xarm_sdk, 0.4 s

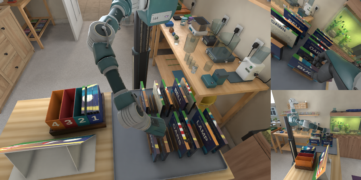R 625 -279 145, -2 -1 -100, 27 96 -1, 22, tips 15 28 124, 24 66 125, 6 65 126, -10 41 66, -21 39 59. Base. Camera 844 -473 757, -60 27 -76, 40 92 1
arm.set_servo_cartesian([625.2, -279.4, 145.4, -179.4, -0.7, 164.6])
arm.set_gripper_position(198)
arm.move_thumb(15.3, 27.9, 124.4)
arm.move_index(24.0, 65.6, 125.4)
arm.move_middle(6.2, 65.0, 125.6)
arm.move_ring(-9.6, 40.6, 65.9)
arm.move_little(-20.9, 38.9, 59.4)
base.move(0.0, 0.0, 0.0)

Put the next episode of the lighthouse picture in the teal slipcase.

arm.set_servo_cartesian([625.9, -279.8, 139.0, -179.6, -0.4, 164.6])
arm.set_gripper_position(0)
arm.move_thumb(17.3, 53.6, 116.4)
arm.move_index(21.9, 51.3, 121.3)
arm.move_middle(5.3, 50.1, 120.6)
arm.move_ring(-9.6, 40.6, 62.9)
arm.move_little(-20.9, 38.9, 56.4)
base.move(0.1, 0.2, 0.0)
